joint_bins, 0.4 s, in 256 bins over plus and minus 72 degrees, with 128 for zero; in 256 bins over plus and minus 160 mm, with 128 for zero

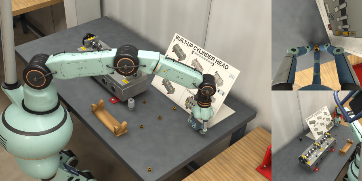R joints 43 66 40 6 67 11, 485 -481 837, 0 0 -100, 56 -83 0, 16, tips 0 -17 146, 13 8 145, -13 8 145. Torso joints 265. Base. Camera -476 -1208 1988, 49 61 -62, 79 -62 1

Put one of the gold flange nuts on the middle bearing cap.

128 128 128 128 128 128 21 128 132 128 124 126 128 132 125 128 128 128 128 128
